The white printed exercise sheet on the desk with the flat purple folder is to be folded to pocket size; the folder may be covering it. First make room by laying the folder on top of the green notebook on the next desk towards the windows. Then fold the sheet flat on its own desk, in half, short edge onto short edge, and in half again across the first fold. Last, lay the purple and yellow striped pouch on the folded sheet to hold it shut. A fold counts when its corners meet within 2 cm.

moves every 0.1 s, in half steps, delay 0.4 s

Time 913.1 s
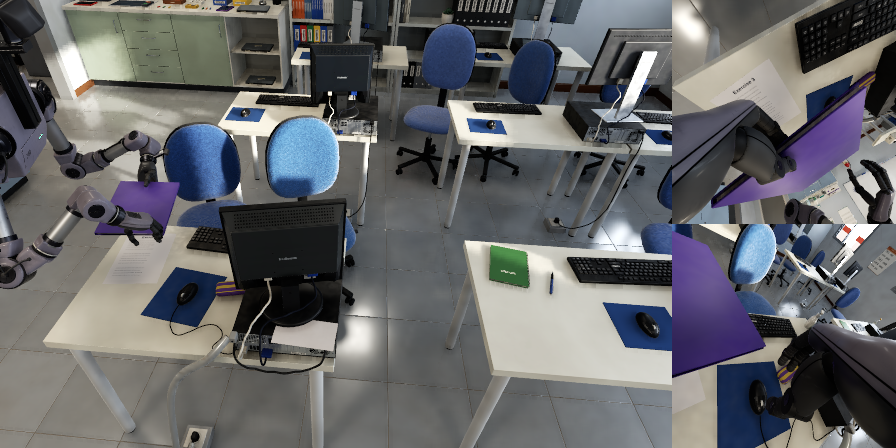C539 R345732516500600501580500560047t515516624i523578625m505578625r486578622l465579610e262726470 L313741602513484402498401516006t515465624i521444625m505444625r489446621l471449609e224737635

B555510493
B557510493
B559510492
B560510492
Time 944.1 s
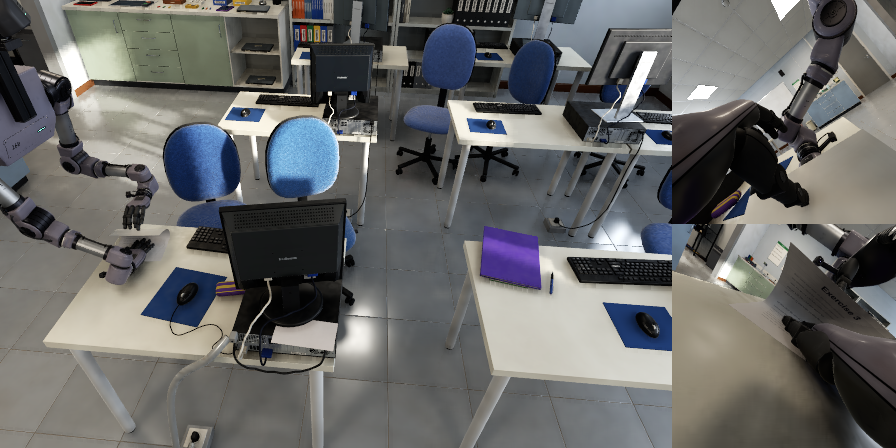C539 R294817568499590543496457590030t556604574i530644597m505654602r480645598l456622586e238734536 L296775577503572431496569572083t515502625i525404626m505404625r485404622l462406607e220737641

Rr500498501
Rm500494506r500498501
Rr500499500
Rr500500498
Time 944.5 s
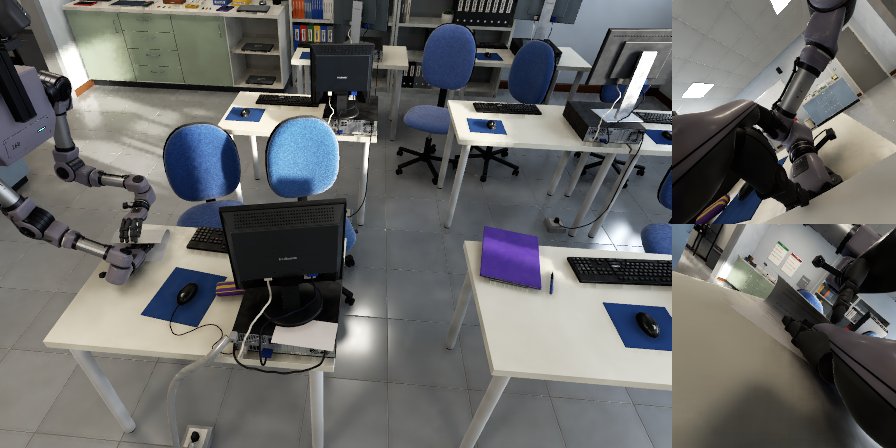C539 R294817568499590543496457590029t556604574i530643597m505653602r480644598l456622586e238734536 L296780566503573432497568573083t515502625i525404626m505404625r485404622l462406607e222737628

Rr500501497
R495500497491500502500r500502495
R493486496487500503500r500503494 L500498500
R492484498i500499502r500503495
R496492499i500501500r500499501 L500498500498500500500
R501498478i500501499m500498502r500498504 L500498500
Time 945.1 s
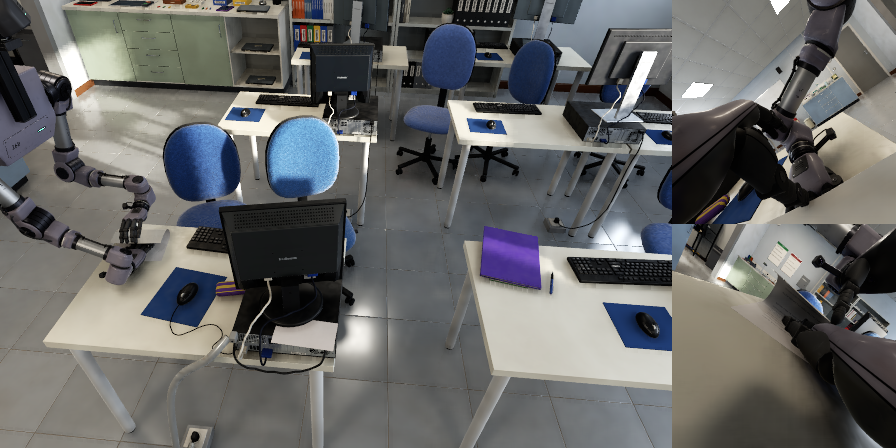C539 R294817568499590543496457590029t556604574i530643597m505653602r480644598l456622586e238734536 L296780566503573432497568573083t515502625i525404626m505404625r485404622l462406607e222737628

R502498447i500501499m500499501r500497504
R501498422m500500501
R503498416m500501499
R502496418m500502498
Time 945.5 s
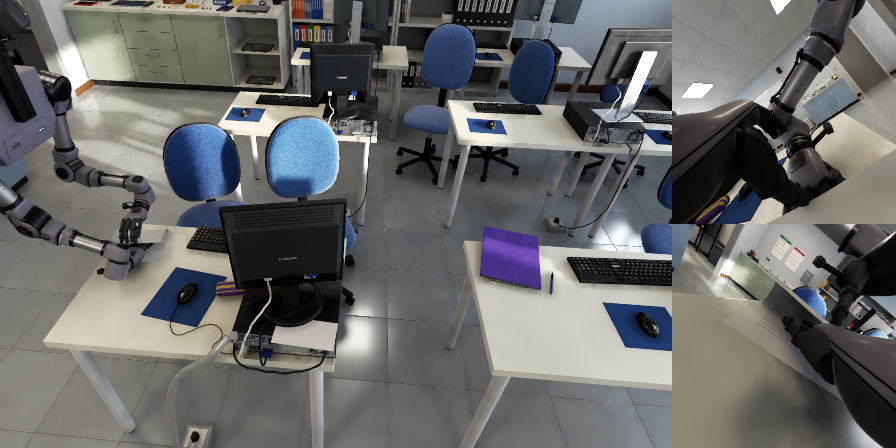C539 R293815568498592539497461592027t556604574i530642598m505650605r480648593l456622586e234735538 L296780566503573432497568573083t515502625i525404626m505404625r485404622l462406607e222737628

R504496421m500503496
R501498422m500503497
R502496418
R502492427 L500514500
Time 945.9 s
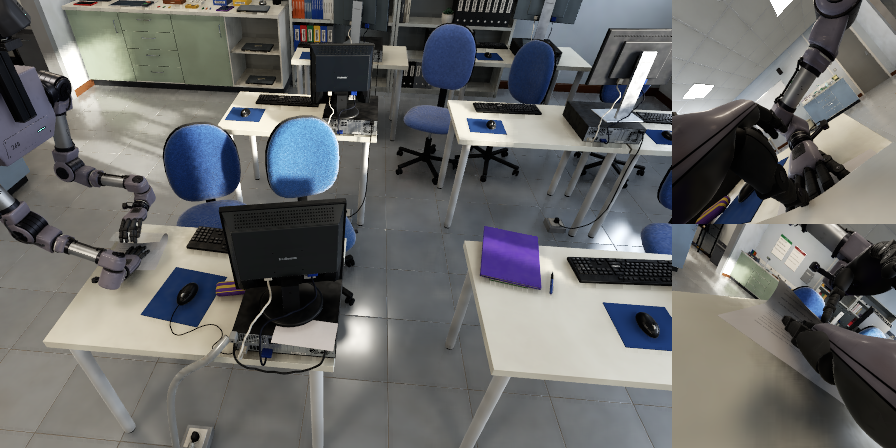C539 R294815553498592538497462592028t556604574i530643597m505650606r480644597l456622586e235736529 L296780566503573431497569573083t515502625i525404626m505404625r485404622l462406607e222737628

R502482437 L499534504498500500500
R502478457 L500544508496500501500
R500480482 L500542508496500501500
R501488496 L501530506496500499500
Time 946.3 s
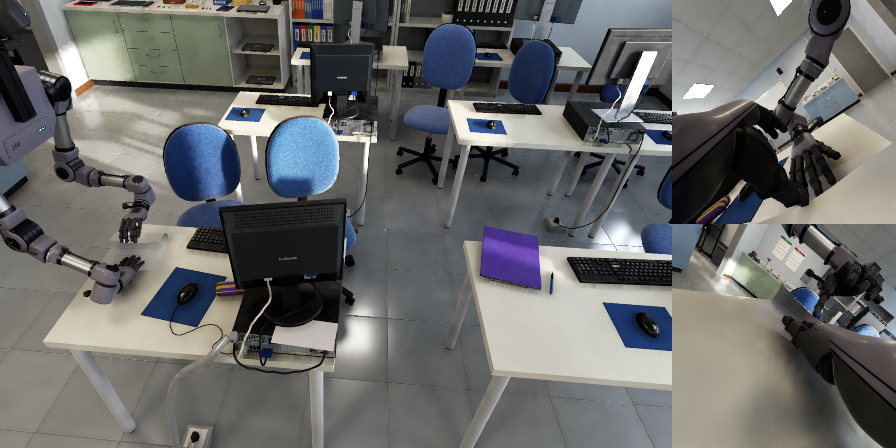C539 R294814536498592538497462592029t556604574i530643597m505653602r480644597l456622586e238734517 L296780566503573431497569573083t515502625i525404626m505404625r485404622l462406607e222737628

R500496502
hold
hold
hold
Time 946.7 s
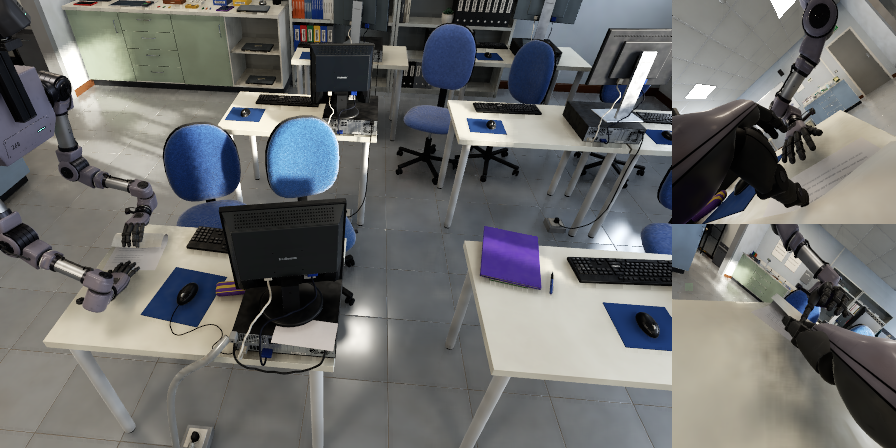C539 R295810526498592538497462592029t556604574i530643597m505653602r480644597l456622586e237733511 L296787566503571430497570571083t515502625i525404626m505404625r485404622l462406607e225738631

hold
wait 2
R500514500
R502528500502498498500
R504534499
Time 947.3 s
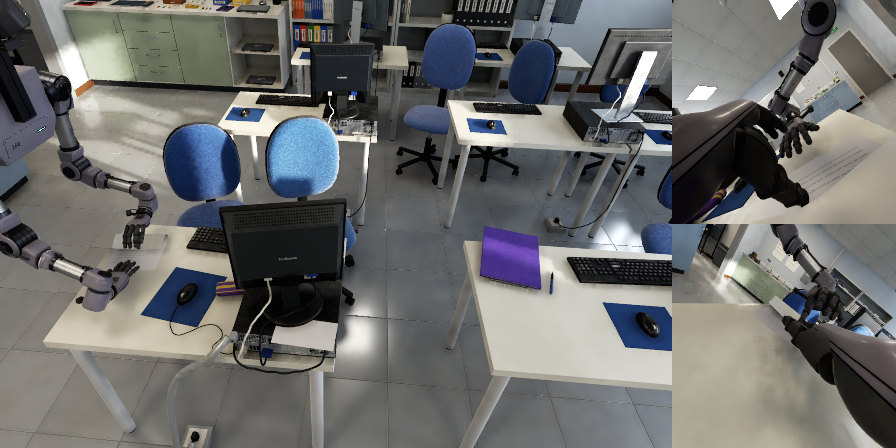C539 R295809526498592538497462592029t556604574i530643597m505653602r480644597l456622586e237733511 L296789567503570429497571570083t515502625i525404626m505404625r485404622l462406607e226738632

R504534499502500498500
R502528498
R500520500
R501510506
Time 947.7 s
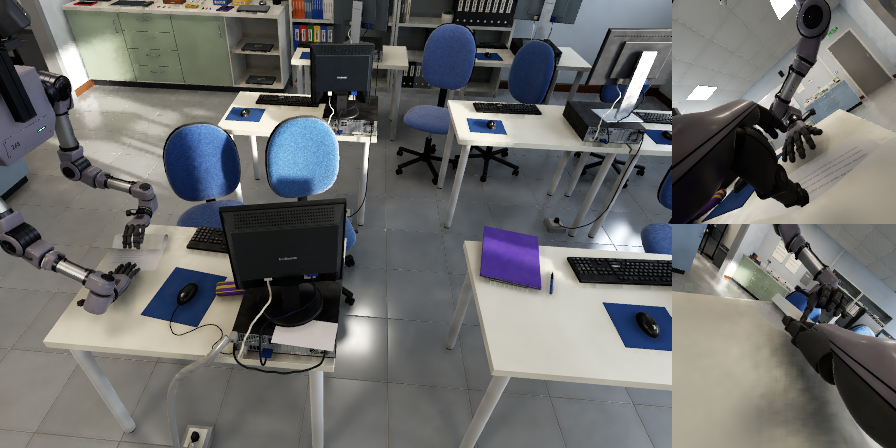C539 R295813527498592539496461592029t556604574i530643597m505653602r480644597l456622586e240732511 L296789567503570429497571570083t515502625i525404626m505404625r485404622l462406607e226738632

R498506518m500499501r500499502
R497506532i500497503m500497503
R497506540r500498503
R498504545
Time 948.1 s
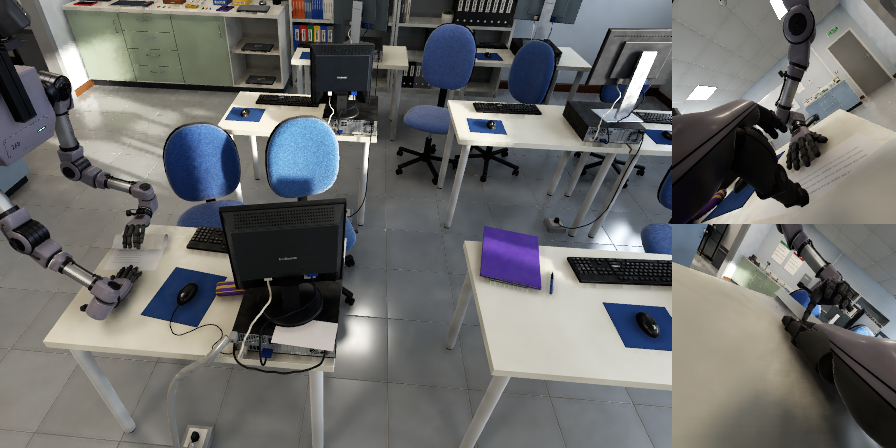C539 R296818527498591541496459591031t556604574i531645595m505655600r480646595l456622586e250728510 L296789567503570429497571570083t515502625i525404626m505404625r485404622l462406607e226738632

R496506546i500497504m500497504r500497503
R495506548i500496504m500496504r500497503
R496504544r500497504
R498500528m500496504
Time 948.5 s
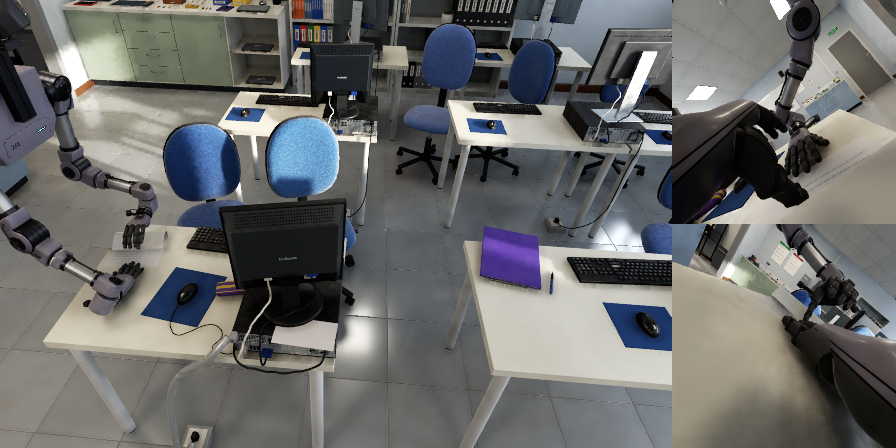C539 R295818533498591542496458591031t556604574i530645595m505655600r480646596l456622586e247730513 L296789567503570429497571570083t515502625i525404626m505404625r485404622l462406607e226738632

R498496510i500497504m500496505
R498484500m500497504
R498474491r500499501 L498502498
R498472471i500501499m500501500r500501498 L498502491
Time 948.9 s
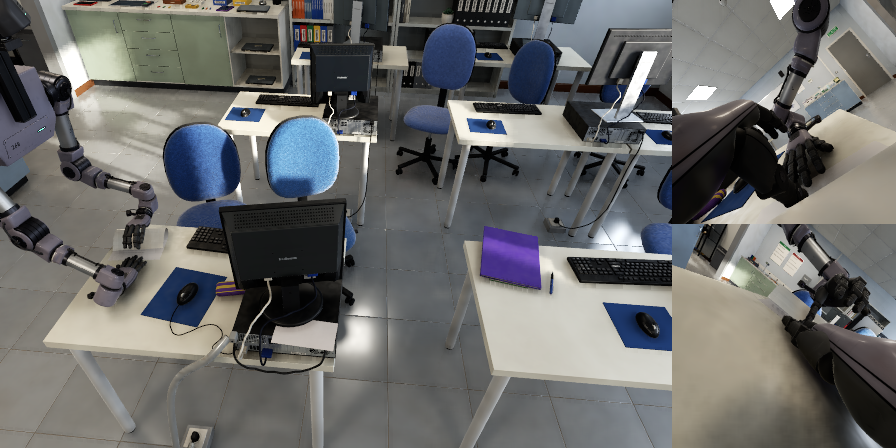C539 R295817541498591542496458591030t556604574i530644596m505654601r480645597l456622586e243733519 L296789567503570429497571570083t515502625i525404626m505404625r485404622l462406607e226738632

R502478447i500502498m500502498 L500502482
R504480435i500502498m500502497 L501502478498500500500
R504482439m500500499 L503502480
R500490465i500500499m500499500
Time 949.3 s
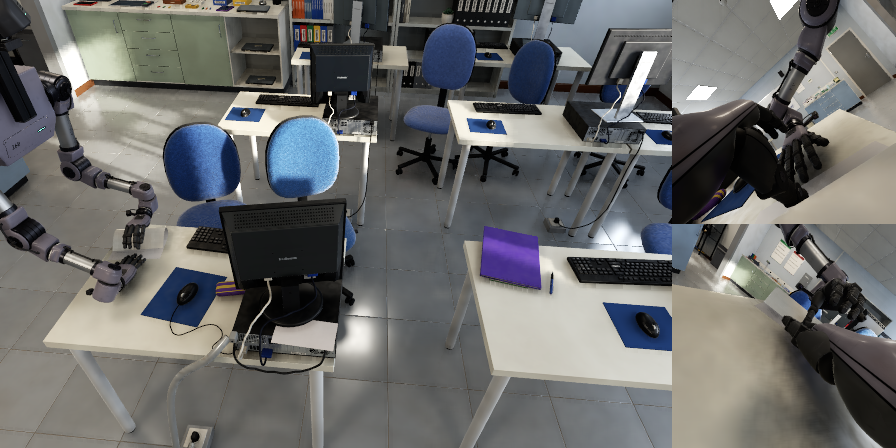C539 R295813541498592540496460591027t556604574i530641600m505651605r480643600l456622586e238734520 L296790567503570429497571570083t515502625i525404626m505404625r485404622l462406607e226738632

Rm500503496 L498500498
hold
hold
hold
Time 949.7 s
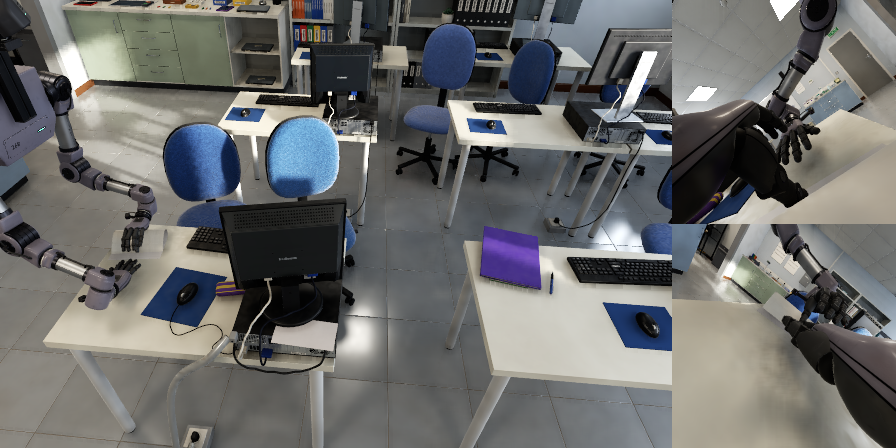C539 R295809529498592540496460592028t556604574i530643597m505650606r480644598l456622586e237733513 L296790562503570428497572570083t515502625i525404626m505404625r485404622l462406607e227738629

hold
R500500500
hold
hold
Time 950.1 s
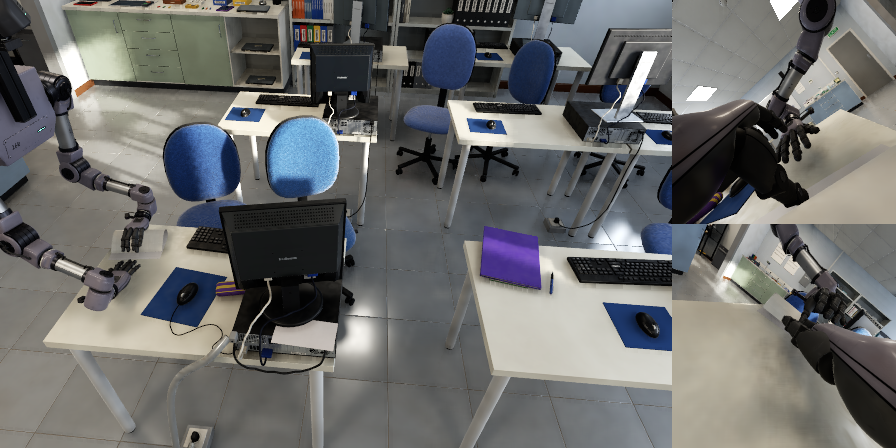C539 R295809529498592540496460592028t556604574i530643597m505650606r480644598l456622586e238733512 L296790563503570429497572570083t515502625i525404626m505404625r485404622l462406607e227738628

hold
hold
R496500501 L500500498
R469500509 L501500488498500502500
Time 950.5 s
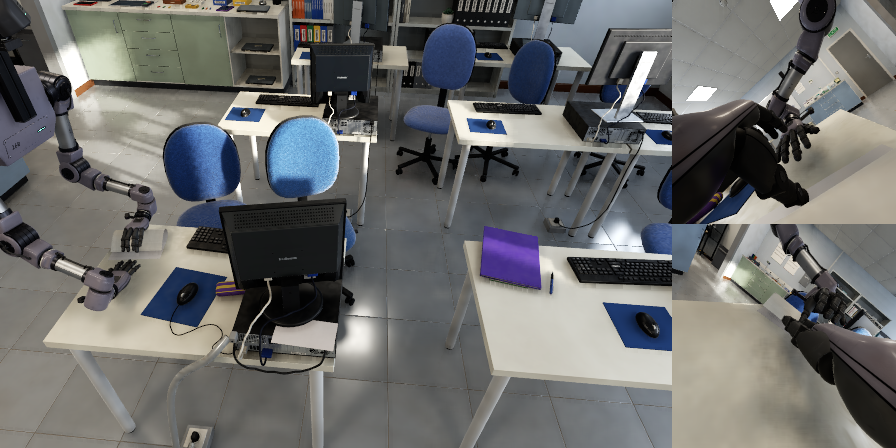C539 R295809529498592540496460592028t556604574i530643597m505650606r480644598l456622586e238733512 L296790563503570428497572570083t515502625i525404626m505404625r485404622l462406607e227738628

R439502517502500500500 L501500476494500501500
R423504523 L498500471494500501500
R432504528 L498500473494500501500
R460504540 L502498484
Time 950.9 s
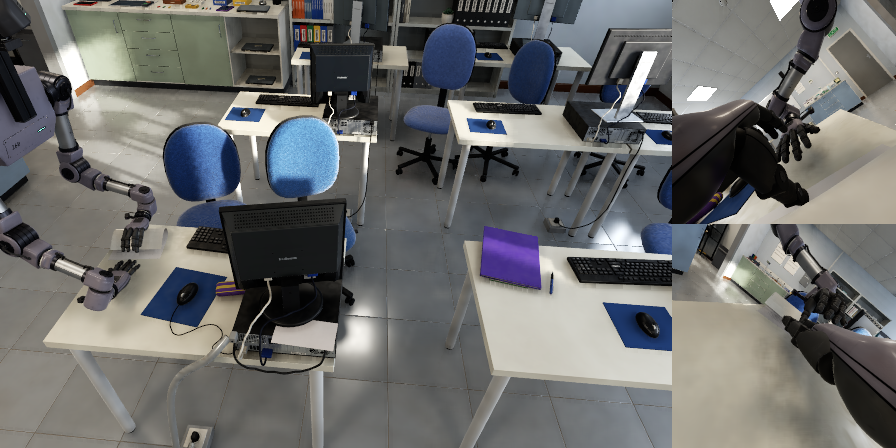C539 R295809529498592540496460592028t556604574i530643597m505650606r480644598l456622586e237733512 L296790562503570428497572570083t515502625i525404626m505404625r485404622l462406607e227738628

R485506548
R497516540 L502500500
R499526522
R501532506
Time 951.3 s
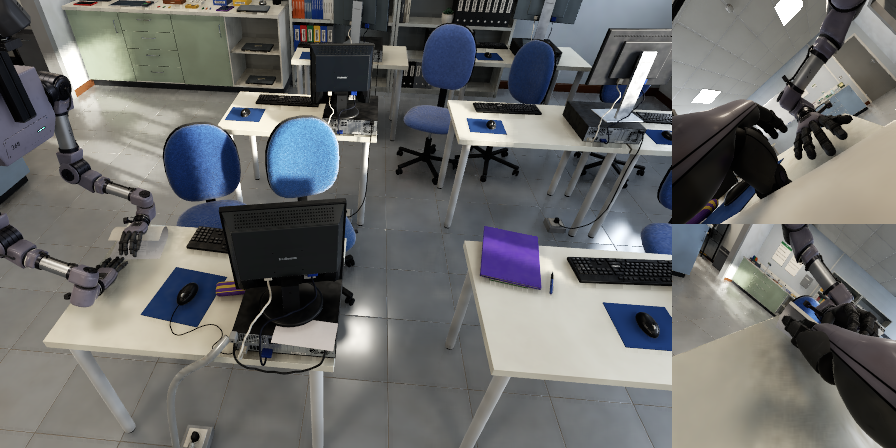C539 R280810534498592540496460591028t556604574i530643597m505650606r480644598l456622586e221737514 L296790556503566425497575566083t515502625i525404626m505404625r485404622l462406607e229737625

R502532502m500499500
R500524502m500503496
R500516500m500502497 L501496504
R498512500 L498474516
